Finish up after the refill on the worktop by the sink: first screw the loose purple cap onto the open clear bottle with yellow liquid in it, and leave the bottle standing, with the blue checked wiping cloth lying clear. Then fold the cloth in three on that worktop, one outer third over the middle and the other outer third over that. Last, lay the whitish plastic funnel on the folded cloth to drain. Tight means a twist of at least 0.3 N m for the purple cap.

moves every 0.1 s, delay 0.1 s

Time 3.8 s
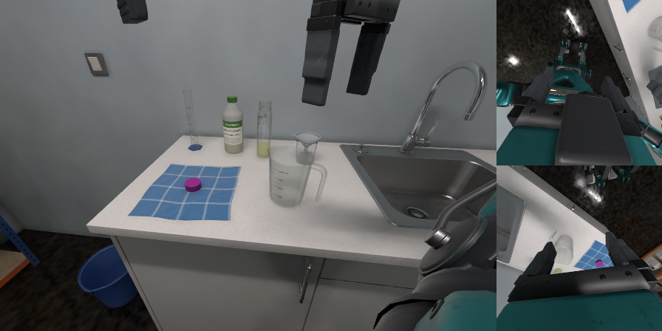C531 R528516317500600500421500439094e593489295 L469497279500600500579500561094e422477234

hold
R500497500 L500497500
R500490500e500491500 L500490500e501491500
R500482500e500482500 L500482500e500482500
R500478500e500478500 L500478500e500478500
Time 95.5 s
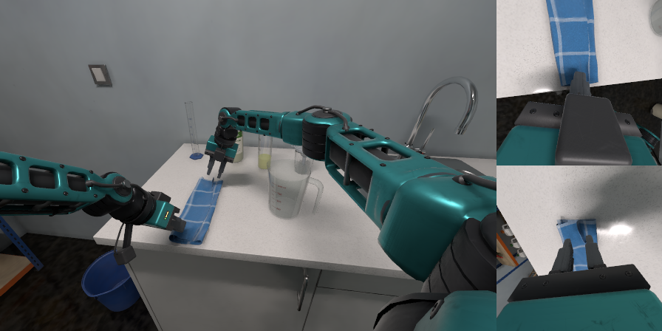C531 R469596395469595507595532495026e535537338 L455599338532584544592483465000e425508259

R517480495505486490500 L481479463
R517480494505486489500 L480481461
R518480494505486489500 L480481461
R518481495505486489500 L480482461
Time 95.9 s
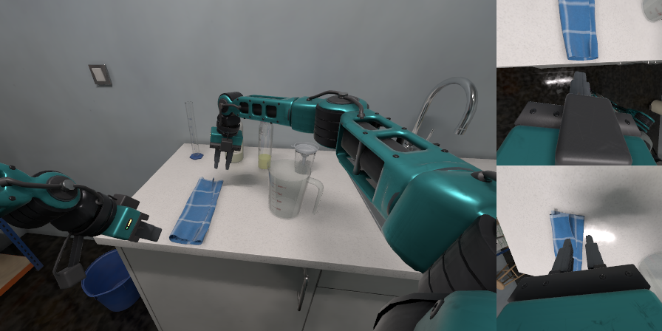C531 R477587393482598509597517516026e541531338 L446589322532584544592483465000e416494247

R519483496506486489500 L479482461499500500500
R520484497506485490500 L479482461e480483460
R521485498505485490500 L480482461e477488456
R523486498502485492500 L480482462e475493453
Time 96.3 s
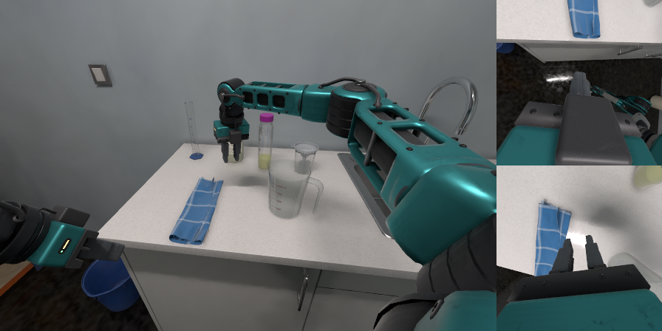C531 R486579391494599515592499539026e546525337 L437581305532584544592483465000e407485231

R524487498500483494500 L481483464e476498453
R526489499499482495500 L485486471e481501460
R527491500499482495500 L489490480e487503471
R528492502499482496500 L494496490
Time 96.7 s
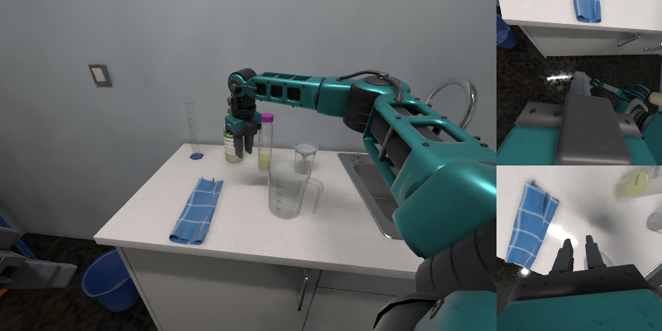C531 R497574391500599515579491561026e553523336 L430574291532584544592483465000e398484212

R530493502498482496500 L498499497
R530494502498482495500
R529494503499482495500
R529494504499482496500
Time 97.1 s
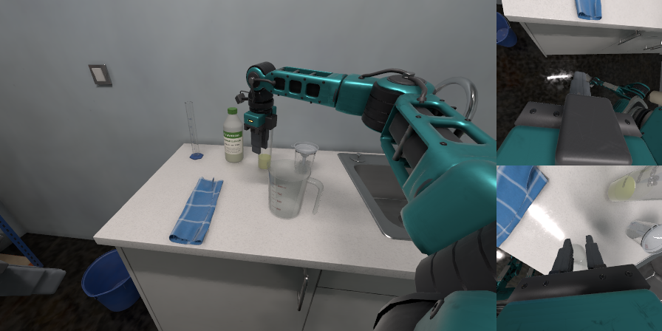C531 R509571391502599514558488581026e561522334 L429573289532584544592483465000e396484208

R530495505499482496500
R529496507499482495500
R528497508498482495500
R527498510498483494500
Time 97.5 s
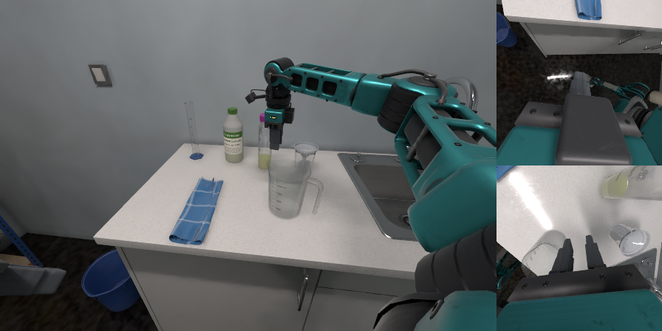C531 R522569394505599513533486593026e568523332 L429573289532584544592483465000e396484208

R528499511498483493500
R527499513498483493500
R527500514498483493500e498496500
R527501515498482493500
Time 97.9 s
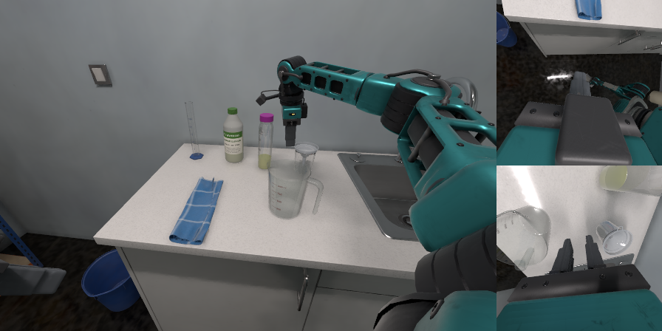C531 R535568399511599512506488599026e569523332 L429573289532584544592483465000e396484208

R526501517498482493500
R526502518498483493500 L500500500
R525502518498483493500
R526501517498482493500
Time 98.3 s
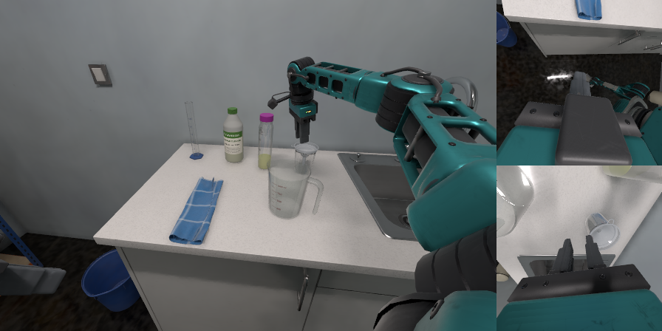C531 R546569406518598512479492597026e566522332 L429573289532584544592483465000e396484208

R525501517498482493500
R524502516498484494500
R520501514498486494500
R512501509499492496500
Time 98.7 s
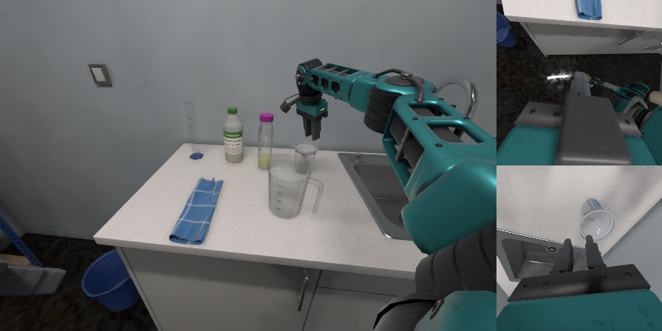C531 R557569413524596514455499589026e562522334 L429573289532584544592483465000e396484208

R504500503
hold
hold
R503514502
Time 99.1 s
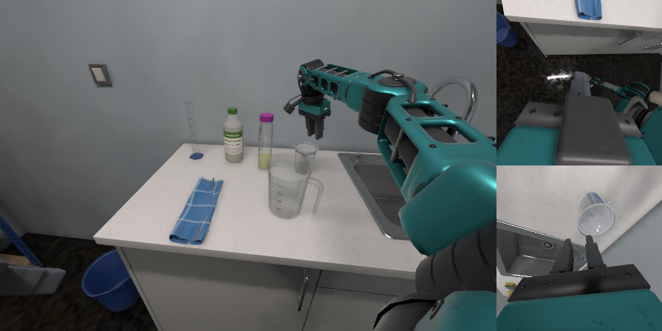C531 R559569415526596515450500587026e559523335 L429573289532584544592483465000e396484208

R506528504499500501500
R507530504
R504526502
R502522500500500501500
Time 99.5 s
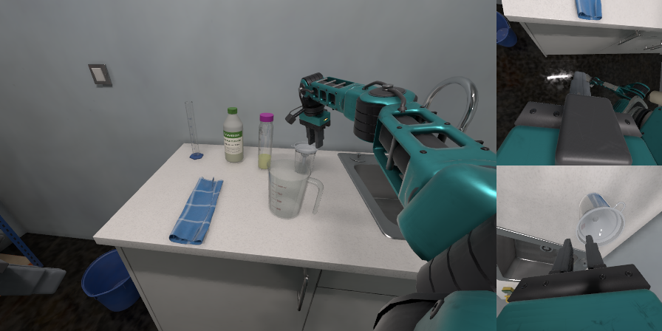C531 R561580416525596513451501587026e558527335 L429573289532584544592483465000e396484208

R501519500
R500511501
hold
hold
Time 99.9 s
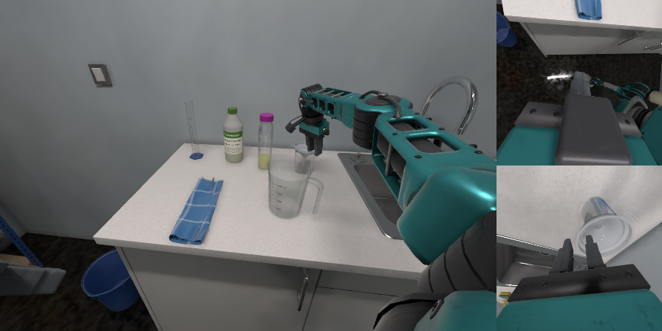C531 R562586416524596513451500587026e558530336 L429573289532584544592483465000e396484208

R500500499500500500474
hold
hold
hold
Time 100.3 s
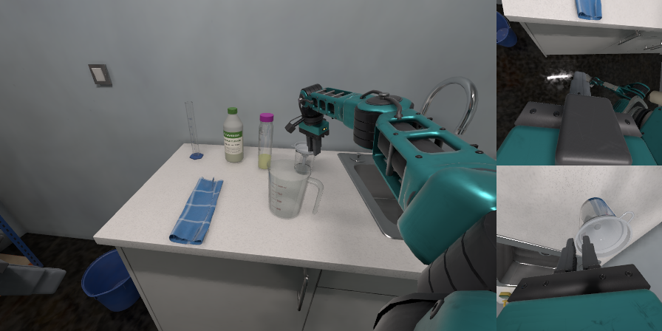C531 R562586416524596514451500587012e559530336 L429573289532584544592483465000e396484208

hold
R501502500
hold
hold
R500488498
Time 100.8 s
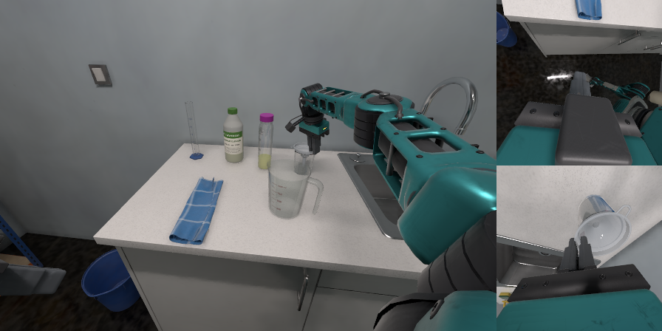C531 R562586416524596514451499587008e559530336 L429573289532584544592483465000e396484208

R500472496
R500458495
R499453493
R494461490501502501500
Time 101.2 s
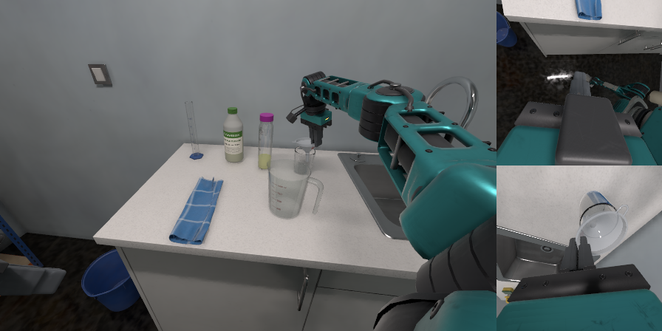C531 R562575415524596514451500587007e561525335 L429573289532584544592483465000e396484208

R489474487501506503500
R484486483501511507500
R478495479502514509500
R475499477502515510500
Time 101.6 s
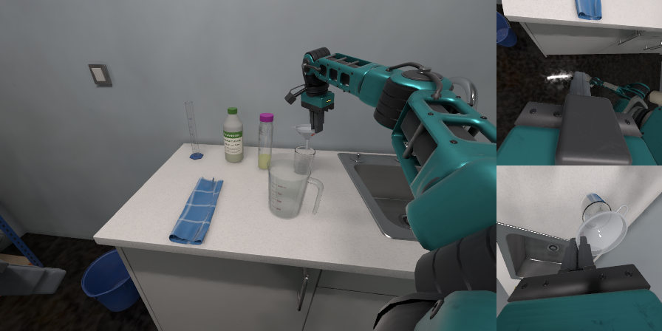C531 R557562409520597513459496591007e567520332 L429573289532584544592483465000e396484208

R474499478502515510500e518500492
R473500479502516510500
R472501481502516510500
R472502484502515510500
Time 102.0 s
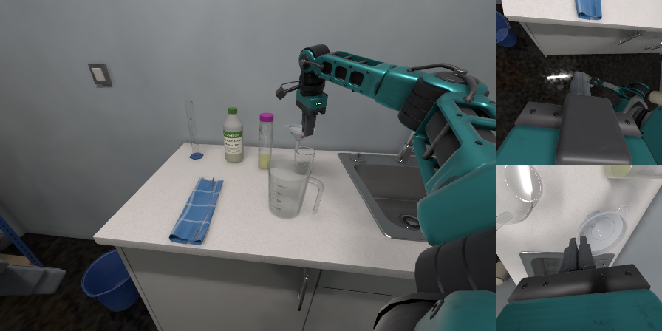C531 R546562399510599514482488598007e575521328 L429573289532584544592483465000e396484208

R473502486502515510500
R473502488502515511500
R474503490502515511500
R473504491502516510500
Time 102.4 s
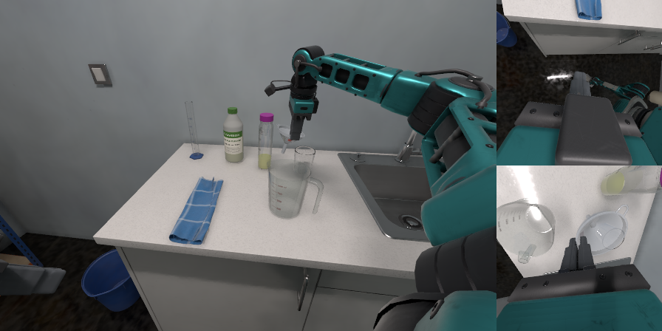C531 R533562393498599517507483598007e579523327 L429573289532584544592483465000e396484208

R472504492502516510500
R472503493502515510500
R473504493502515510500
R473504493502516510500
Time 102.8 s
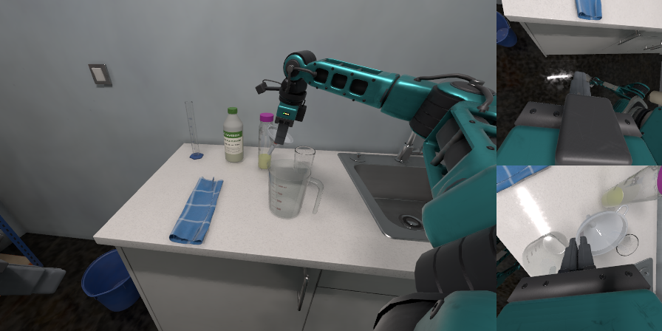C531 R521564390488597522533483593007e580524326 L429573289532584544592483465000e396484208

R472504494503516510500
R472504494503515510500e498498501
R473505493502515510500
R474505494502516510500
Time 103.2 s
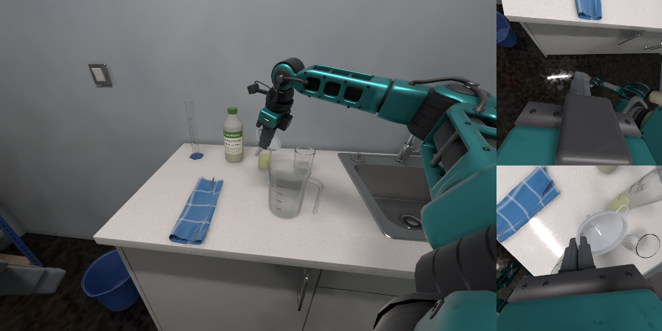C531 R509566387480593530556486582007e579524327 L429573289532584544592483465000e396484208

R475506494502516509500
R476505495502515509500
R477505495503515510500
R477506495503516510500
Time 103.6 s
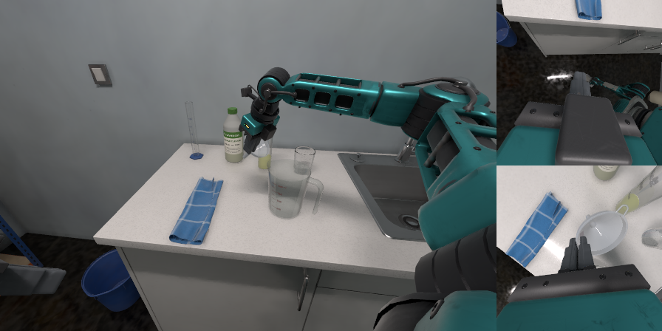C531 R498568384475589538575493566006e576525328 L429573289532584544592483465000e396484208

R477507495502516510500
R477506495502515510500
R477506495503515510500
R478506496503516510500
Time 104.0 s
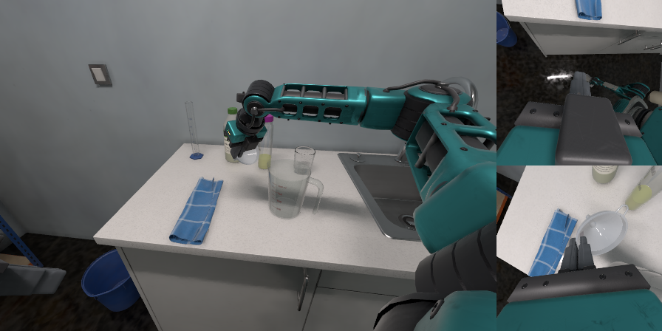C531 R488571382472583548589503546006e572525330 L429573289532584544592483465000e396484208

R478507495502515510500
R478507495502515510500e480500507
R478507494502516510500e478499507
R479506493503516510500
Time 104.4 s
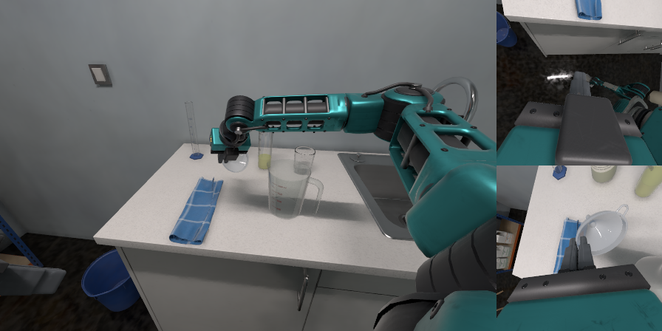C531 R478574380472577558596516525006e565526333 L429573289532584544592483465000e396484208

R480507491503515510500
R479509489502515510500
R478510487502516509500
R478510486502516509500
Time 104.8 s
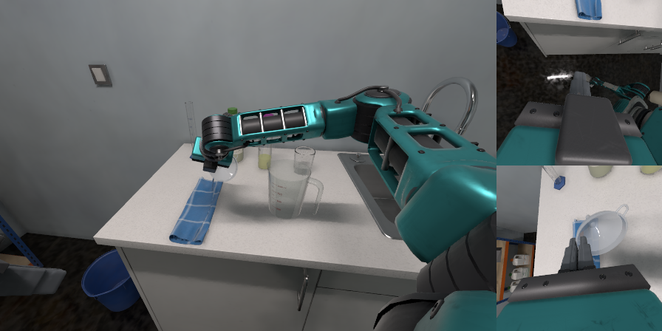C531 R469578376476571567595530503006e555528336 L429574289532584544592483465000e396484208

R479510485502516510500
R480511484502516510500
R481512483503515509500e467509500
R485514487502512508500
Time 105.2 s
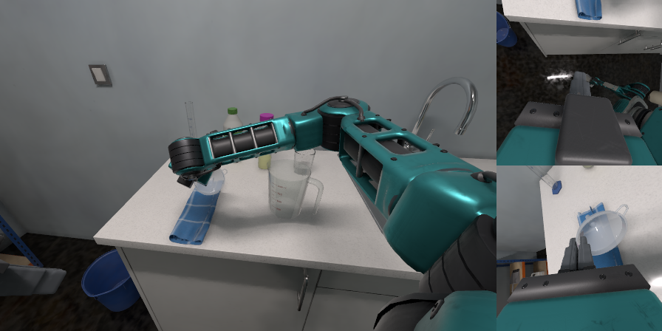C531 R459582370483565574588543481006e540533338 L429574289532584544592483465000e396484208

R490515492501509506500
R495517498501505503500
R497517501
R499517502
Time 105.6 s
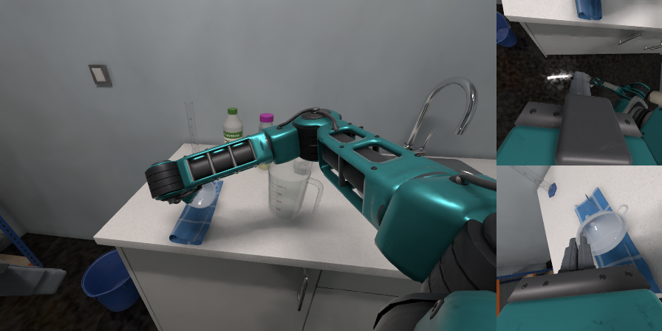C531 R454589366489562578581551471006e531537337 L429574289532584544592483465000e396484208

R500516503
R501510502
hold
R500500500
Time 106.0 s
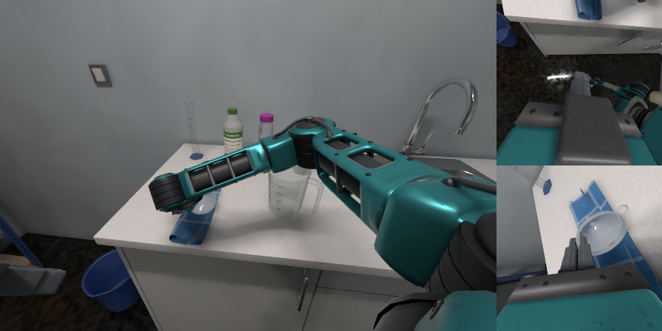C531 R454595367489562578581551471006e530541337 L429574289532584544592483465000e396484208

hold
R500500500500500500517
hold
hold
hold
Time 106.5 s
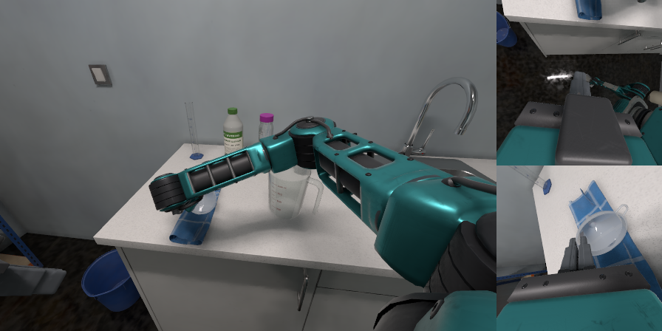C531 R454595367488562578581551471011e530541337 L429574289532584544592483465000e396484208

hold
hold
R500499499
R501492491
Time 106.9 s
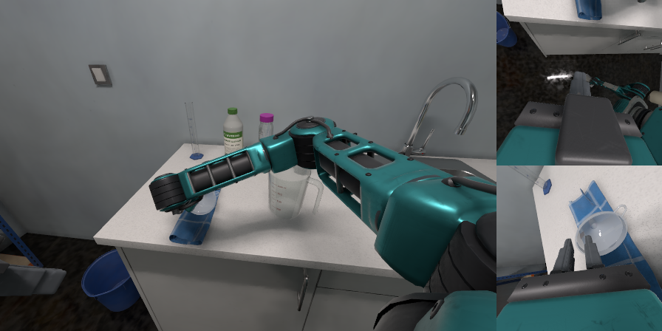C531 R454595367488562578581552471023e530541337 L429574289532584544592483465000e396484208

R503483482
R503472481e500483501
R502464485
R502457488
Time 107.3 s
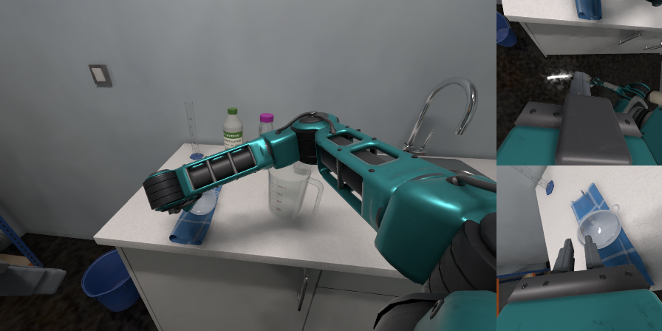C531 R455588361488562578581552471023e531537337 L429574289532584544592483465000e396484208

R502455489
R501461491
R501472493
R500485497
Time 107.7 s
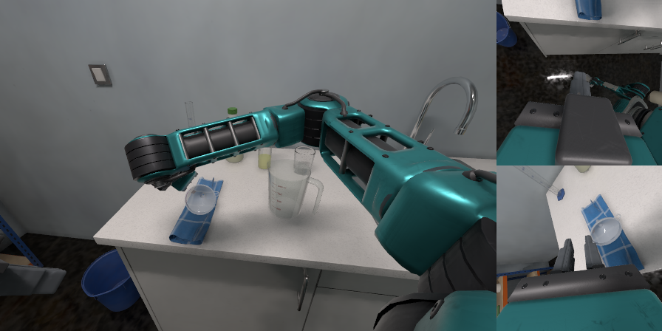C531 R456570356488562578581552471023e531529337 L429573289532584544592483465000e396484208

hold
hold
hold
R500500500500500500540 L500500500500500500540
R500500500500500500540 L500500500500500500540
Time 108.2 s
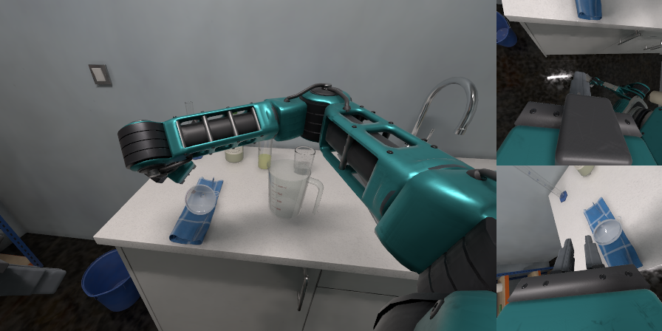C531 R456566355488562578581551471023e531527337 L429573289532584544592483465000e396484208

R500500500500500500540 L500500500500500500540
R500500500500500500540 L500500500500500500540
R500500500500500500534 L500500500500500500540
L500500500500500500540
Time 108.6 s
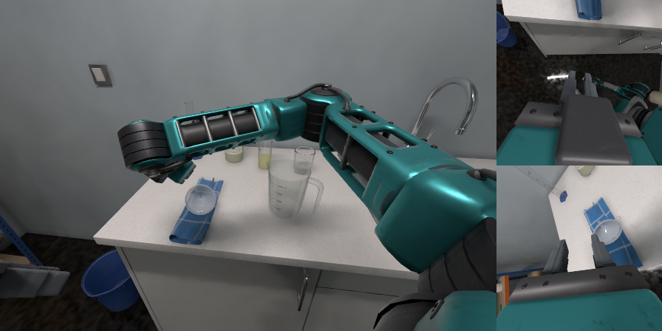C531 R456566355489562578581551471049e531527337 L429573289532584544592483465021e396484208

L500500500500500500540
L500500500500500500536
hold
hold
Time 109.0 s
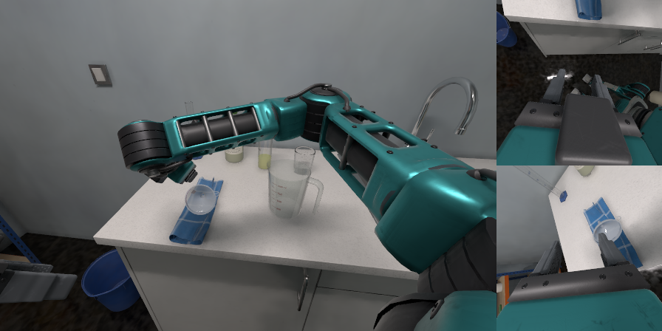C531 R456566355489562578581551471070e531527337 L429573289532584544592483465057e396484208

hold
hold
hold
hold
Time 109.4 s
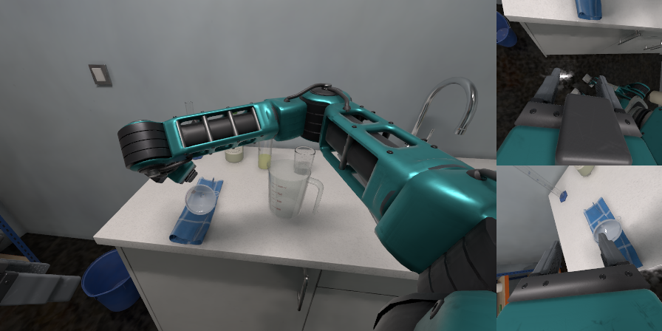C531 R456566355489562578581551471070e531527337 L429573289532584544592483465071e396484208

hold
hold
hold
hold
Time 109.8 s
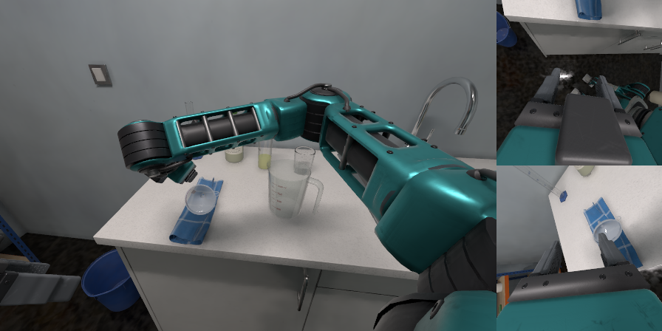C531 R456566355489562578581551471070e531527337 L429573289532584544592483465071e396484208

hold
hold
hold
hold
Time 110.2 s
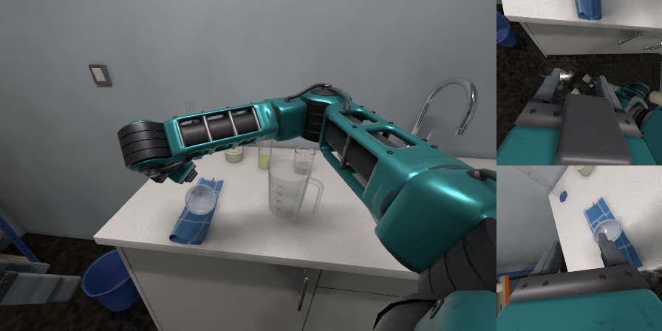C531 R456566355489562578581551471070e531527337 L429573289532584544592483465071e396484208

done
